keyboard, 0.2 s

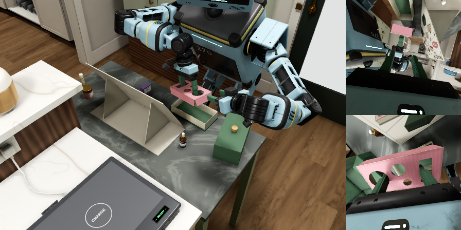R 69 857 1026, 16 95 -25, -55 30 78, 75. L 157 742 859, -47 42 78, -86 0 -51, 45. Base. Camera 1022, 0 70 71, 100 0 0

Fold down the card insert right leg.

R> d6 f10 w5 i4 q4 j3 x10
